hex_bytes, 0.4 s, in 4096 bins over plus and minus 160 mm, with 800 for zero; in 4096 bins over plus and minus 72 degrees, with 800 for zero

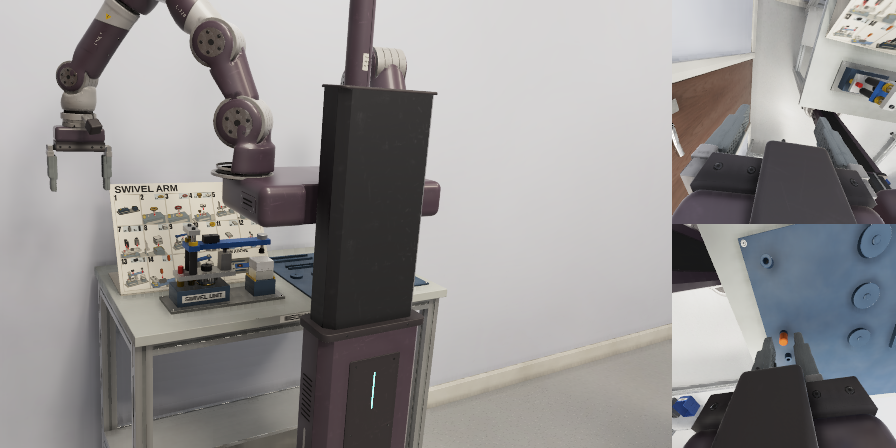R 79 476 1561, -1 100 -1, -51 1 86, 29. L -533 239 1229, 0 100 0, 86 0 51, 94. Base. Camera 551, 2 23 97, 100 -7 0

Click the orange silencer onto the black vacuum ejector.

74B7CF8D4800800800B1B8008057FE800800800000800800800
